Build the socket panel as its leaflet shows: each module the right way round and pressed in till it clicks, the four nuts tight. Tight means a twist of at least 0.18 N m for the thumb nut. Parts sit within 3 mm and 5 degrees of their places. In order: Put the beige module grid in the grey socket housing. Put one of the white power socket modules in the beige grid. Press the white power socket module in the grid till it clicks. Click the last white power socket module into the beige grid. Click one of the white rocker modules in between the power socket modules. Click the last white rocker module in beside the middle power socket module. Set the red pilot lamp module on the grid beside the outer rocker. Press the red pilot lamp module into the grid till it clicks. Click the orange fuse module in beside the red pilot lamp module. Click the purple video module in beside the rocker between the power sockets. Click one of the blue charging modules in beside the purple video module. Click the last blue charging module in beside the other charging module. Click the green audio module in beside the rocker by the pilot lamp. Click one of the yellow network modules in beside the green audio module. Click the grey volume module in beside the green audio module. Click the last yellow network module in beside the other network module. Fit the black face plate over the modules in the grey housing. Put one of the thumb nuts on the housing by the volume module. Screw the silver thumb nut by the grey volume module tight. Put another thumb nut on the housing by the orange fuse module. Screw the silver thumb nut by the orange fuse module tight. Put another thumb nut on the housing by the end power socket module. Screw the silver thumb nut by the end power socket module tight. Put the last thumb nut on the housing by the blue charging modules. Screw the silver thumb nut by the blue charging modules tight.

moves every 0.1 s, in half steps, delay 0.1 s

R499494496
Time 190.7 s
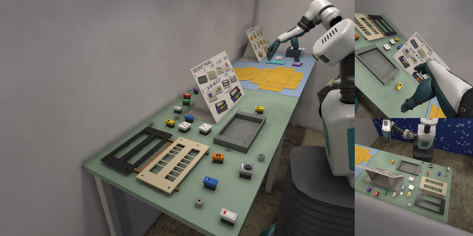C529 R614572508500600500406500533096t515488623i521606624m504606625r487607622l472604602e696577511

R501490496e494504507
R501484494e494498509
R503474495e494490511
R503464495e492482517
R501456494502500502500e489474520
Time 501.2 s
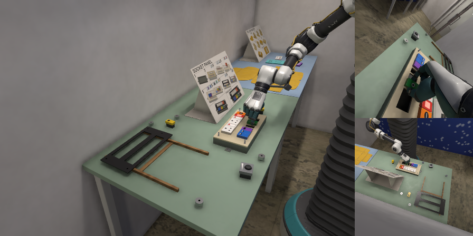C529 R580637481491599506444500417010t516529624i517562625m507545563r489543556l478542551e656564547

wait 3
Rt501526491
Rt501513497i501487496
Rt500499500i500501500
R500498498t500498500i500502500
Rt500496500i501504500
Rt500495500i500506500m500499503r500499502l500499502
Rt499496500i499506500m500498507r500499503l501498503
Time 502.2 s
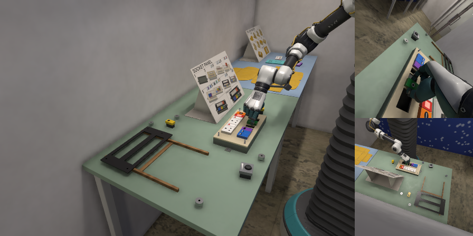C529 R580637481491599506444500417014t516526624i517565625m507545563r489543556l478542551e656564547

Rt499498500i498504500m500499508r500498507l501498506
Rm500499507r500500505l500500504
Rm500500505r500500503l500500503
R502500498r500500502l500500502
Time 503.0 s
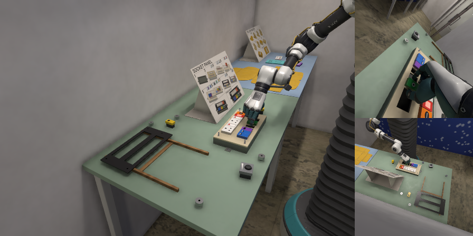C529 R580637482491599506444500417020t516522624i516571625m507543574r490541564l478540558e656564547

R500478498
R500476498m500500501r500499501l500499501
R500480498
hold
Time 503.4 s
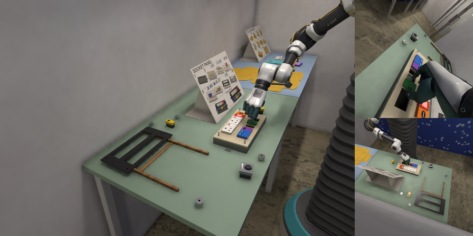C529 R580634482491599506444500417020t516522624i516571625m507543574r490541566l479539559e654560549

hold
hold
R500486498t499492500i499508500
R502474500504500499500t499486500i499515500
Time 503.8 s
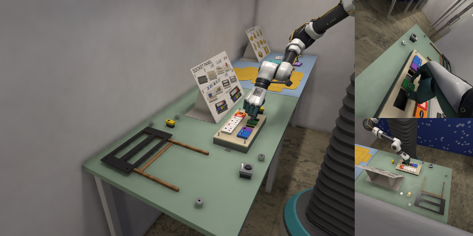C529 R580632482491599506444500417020t516522624i516571625m507543574r490540566l479539560e653559550

R505466507512504501500
R509468516520508502500
R514476528522516501500
R519484535523524499500
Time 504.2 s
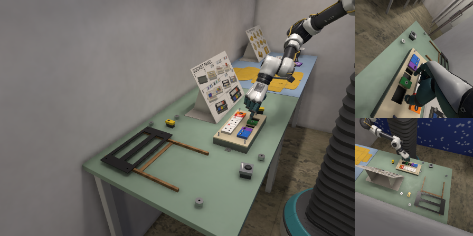C529 R581627484491598515441507419040t514509624i515585625m507543574r490540566l479539560e650553553

R520490541521532498500
R520492541518538500500
R520496541516538503500
R520498541513538505500
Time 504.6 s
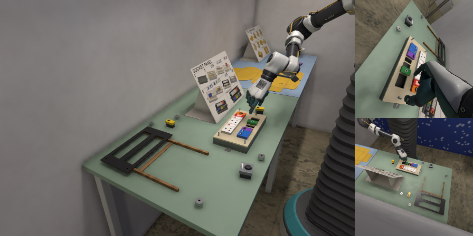C529 R585625493496596529425516436041t515508624i515586625m507543574r490540566l479539560e650550556

R522500542511538505500
R522500542509540504500
R522500542507540506500
R520500539507540508500
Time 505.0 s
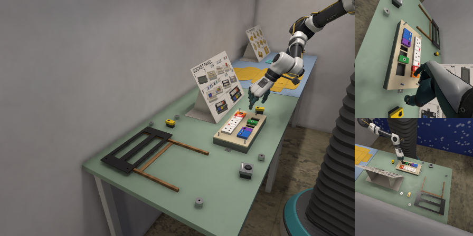C529 R589625502502594535411517458041t515508624i515586625m507543574r490540566l479539560e655550557

R520500539506538510500
R520500537504540509500
R520502539502540509500
R520504537502538511500
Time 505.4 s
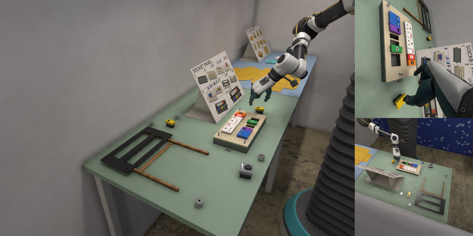C529 R594626510506593536402512484041t515508624i515586625m507543574r490540566l479539560e659551558

R520508537502536511500
R521508533500534508500
R520508531500532508500
R519508527500530508500
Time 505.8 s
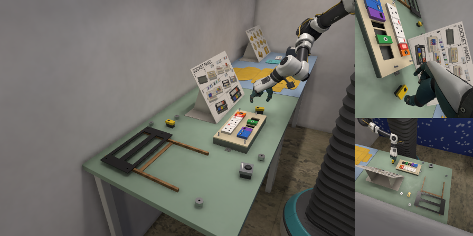C529 R598627517509593535401506508041t515508624i515586625m507543574r490540566l479539560e664552559

R515508524501526506500
R512508519501522506500
R511512517501518506500
R508518510501512504500
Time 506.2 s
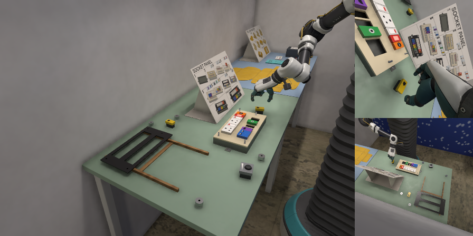C529 R601629522510594533403501525041t515508624i515586625m507543574r490540566l479539560e668554558

R505518505502506502500
R502516498
R501510496
hold
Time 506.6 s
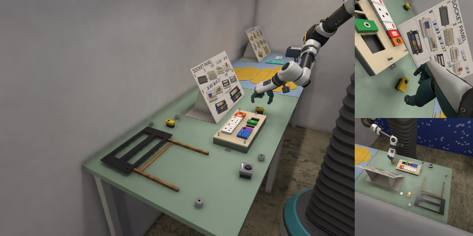C529 R602633524510594533404500529041t515508624i515586625m507543574r490540566l479539560e673559555

R498498498500500500500
hold
hold
hold
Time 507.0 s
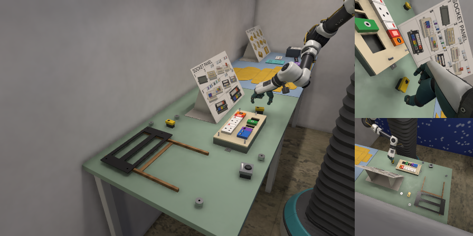C529 R602633524510594533404500529041t515508624i515586625m507543574r490540566l479539560e674559555

hold
hold
R499496496
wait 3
R500508500
R500518502
R499524504500502502500
R500524502
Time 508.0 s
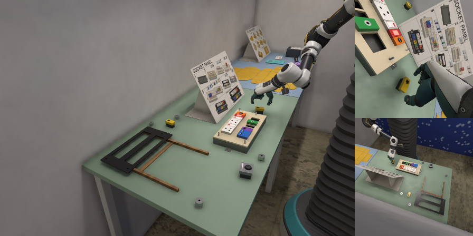C529 R601635524510594533404500529041t515508624i515586625m507543574r490540566l479539560e674561554

R500522500
R500518498
R500514498
R500508498
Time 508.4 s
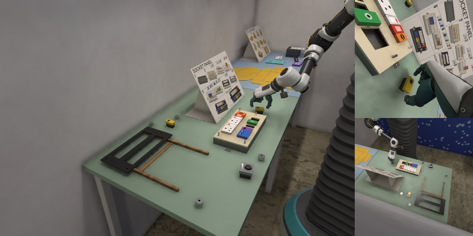C529 R601640525509594532405499530041t515508624i515586625m507543574r490540566l479539560e677564551

R498504498
hold
hold
hold
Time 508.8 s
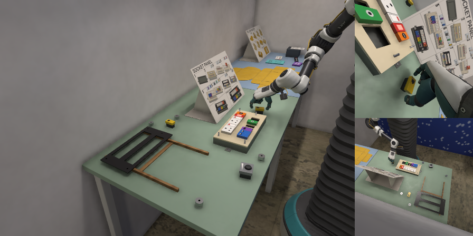C529 R601642525509594533405499530041t515508624i515586625m507543574r490540566l479539560e678566550

Rt500506500i500495500
hold
Ri500495500
Rt500504500i500495500
Ri500495500
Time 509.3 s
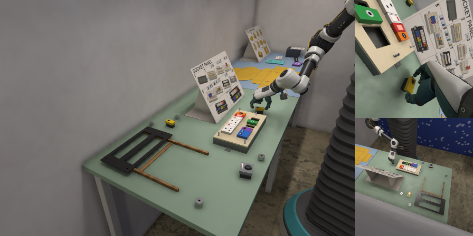C529 R601641525509594532405499530033t515513624i515580625m507543574r490540566l479539560e678566550

Rt500503500i500495500
Rt500503500i500495500
Rt500504500i500495500
Ri500498500
Rt501510499i501490498m500500499r500500499l500500499
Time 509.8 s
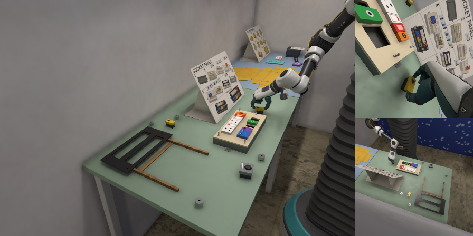C529 R601641525509594532405499530027t514517624i515574625m507543574r490540566l479539560e678566550

Rt502521496i503479495m500500497r500500497l501500497
Rt503530492i504471491
Rm500500497r500500497l501501497
Rt503531491i504470490m500500497r500500497l501501497
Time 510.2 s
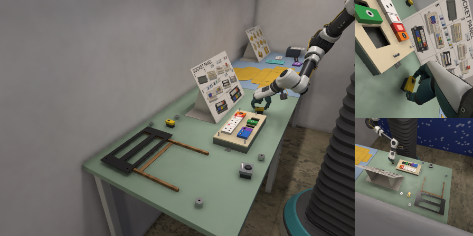C529 R601641525509594532405499530024t515519624i515572625m507543572r490540563l479539557e678566550

Rm500500497
Rm500500497r500500497l500500498
Rm500500497r500501497l500500498
R501496496
R501484496t502530491m500500497r500501497l500501498
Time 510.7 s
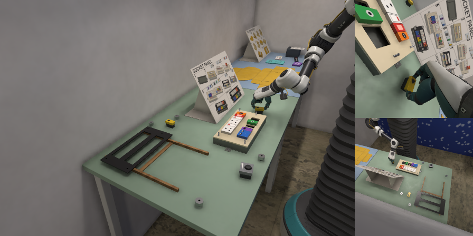C529 R601641525509594532405499530024t515519624i514573625m507543567r490541559l479540553e678566550

R501468496500500498500
R498452500
R497442497m500501498r500501499l500501499
R490438481499502504500
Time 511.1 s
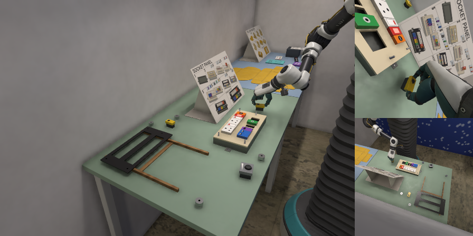C529 R601635525510594532405499530024t515519624i514573625m507543565r490541557l479541552e675561553

R482438463500504510500
R469448446498508516500
R461456434496514518500
R457468427495518515500
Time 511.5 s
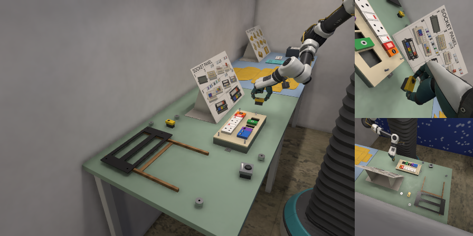C529 R597625518504595531406493533024t515519624i514573625m507544563r490542556l478541551e670559555

R455476425494520511500
R456484423494518507500
R456490421495518503500
R457494419496516499500
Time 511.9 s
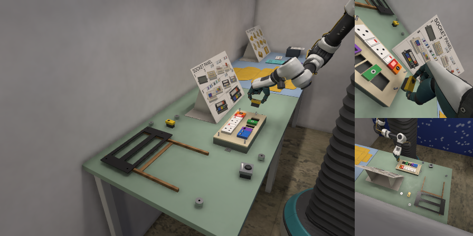C529 R588621503501596527412488546024t515519624i514573625m507544563r490542556l478541551e670578535

R457496417499516496500
R460498420502512492500
R463502424503508488500t501530491m500501500r500501499
R472508432503504486500
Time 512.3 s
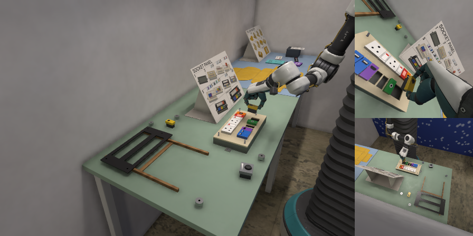C529 R580621488507596526416492554024t515519624i514573625m507544563r490542556l478541551e664588509

R477514439505502487500
R485524456505500489500
R490530469502498490500
R495532485
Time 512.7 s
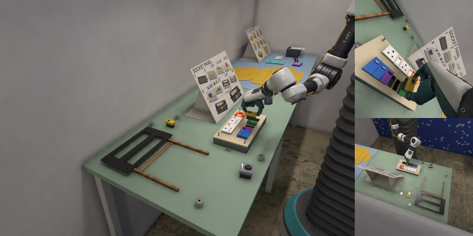C529 R575624478516595528416498555024t514519624i514573625m507545563r490543556l478541551e657589492

R499528494
R500522498
R502516500
hold
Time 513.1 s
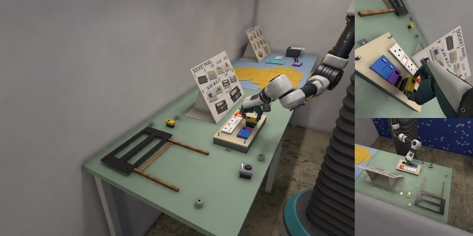C529 R575630476518594528416499554024t514519624i514573625m507545563r490543556l478541551e657589490

R502502500
hold
hold
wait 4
R502496498
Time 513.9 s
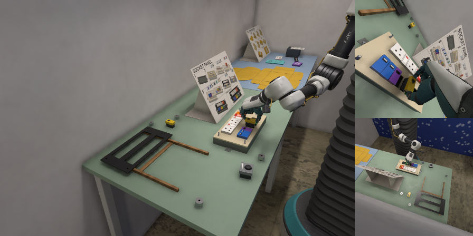C529 R575631476517594528416499554024t514519624i514573625m507545563r490543556l478541551e657589490

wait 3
R504498501
R506500501500502500500
R505500503
hold
hold
